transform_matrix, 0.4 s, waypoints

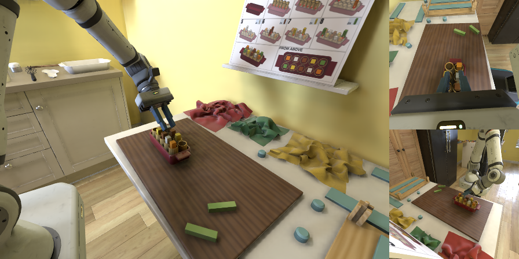R 464 167 122, 15 -69 -71, -97 -23 1, 21. Camera 285 -315 404, 43 75 -51, 87 -49 1
matrix: 0.164 -0.974 0.155 0.464 -0.690 -0.226 -0.687 0.167 0.704 0.006 -0.710 0.122; gripper: 0.021

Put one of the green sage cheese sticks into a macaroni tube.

matrix: 0.473 -0.869 0.143 0.484 -0.830 -0.494 -0.258 0.078 0.295 0.003 -0.956 0.123
